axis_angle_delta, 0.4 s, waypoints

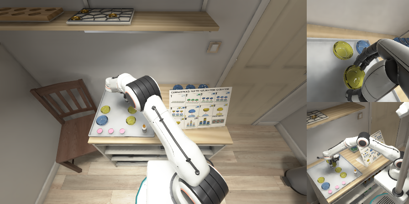R 696 325 49, 1 0 -100, 69 -73 1, 69, tips 21 20 177, 34 109 178, 9 110 178, -15 60 80, -31 59 72. Base. Head 0 50. Camera 19 159 828, 64 0 -77, 0 -100 0

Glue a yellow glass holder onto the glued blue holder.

position: 0.5 -2.6 3.5; rotation: -0.18 0.04 -0.98 0.3; gripper: 5.4; thumb: 0.1 1.3 -0.1; index: 0.0 -0.6 0.0; middle: 0.0 -0.6 -0.1; ring: 0.0 0.0 0.0; little: 0.1 0.0 0.0
base: 0.0 0.0 0.0
